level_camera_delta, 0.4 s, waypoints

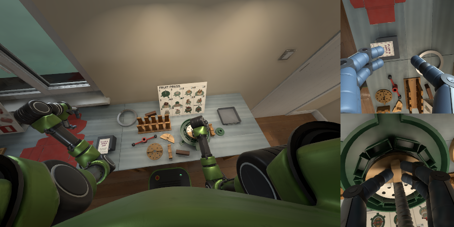R 207 837 315, -12 99 3, -99 -12 -12, 10, tips 0 -14 144, 12 13 146, -12 13 146. L -559 595 304, -17 99 2, 8 0 100, 44, tips 0 31 145, 12 -29 146, -12 -30 147. Base. Head -6 59. Camera 950, 0 86 51, 100 0 0

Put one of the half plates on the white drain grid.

R500498500499500500507t500495501i500503500m500504500 L580540500498532497499t500500500i500500500m500500500 B500500500
